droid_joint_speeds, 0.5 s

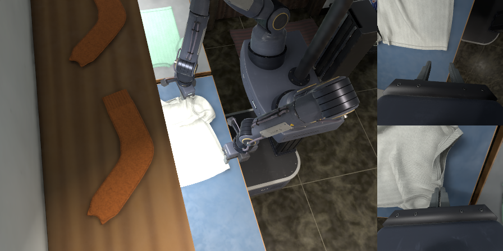R joints -10 56 2 107 -48 29 48, 428 -95 47, 1 1 -100, 14 -99 -1, 3. L joints 9 19 -1 132 -45 27 -57, 339 263 152, 9 0 -100, -99 -9 -9, 45. Torso joints 578. Base. Camera 715 683 1450, -17 -41 -90, -96 27 7

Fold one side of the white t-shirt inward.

[0.78, -0.07, 0.43, 0.07, 0.25, -0.19, -0.51, 0.95, 0.00, 0.00, 0.00, 0.00, 0.00, 0.00, 0.00, 0.59, 0.000, 0.000, 0.000, 0.000]
